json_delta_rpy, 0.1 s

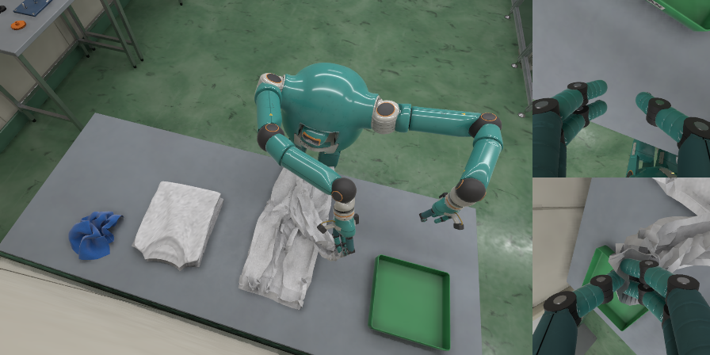R 628 180 266, 44 30 -85, -70 -47 -53, 0, tips 0 -4 143, 12 7 146, -12 6 146. L 401 470 202, 0 -1 -100, 42 -91 1, 28, tips 0 23 146, 12 -22 147, -12 -22 147. Base. Camera 937 2 1218, -45 -13 -88, -29 96 1

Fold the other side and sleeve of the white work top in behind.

{"right": {"position": {"x": -6.5, "y": -11.5, "z": 13.2}, "rotation": {"roll": -0.4, "pitch": 0.6, "yaw": -1.3}}}
